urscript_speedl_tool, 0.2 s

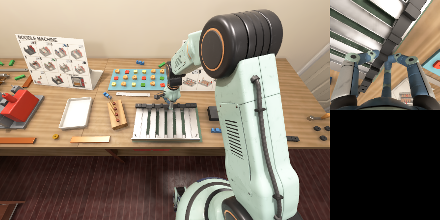R 30 646 451, -6 100 -3, 1 3 100, 16, tips 0 -22 145, 5 12 140, -5 12 140. Base. Head 0 57. Camera 696, 0 84 54, 100 0 0

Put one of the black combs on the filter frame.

speedl(in_tool([-0.003, 0.004, 0.008, 0.00, 0.00, 0.00]), a=5)
rq_move(228)
set_thumb([0.000, 0.000, 0.000])
set_index([0.000, 0.000, 0.000])
set_middle([0.000, 0.000, 0.000])
set_base([0.000, 0.000, 0.00])
set_head([0.00, 0.00])
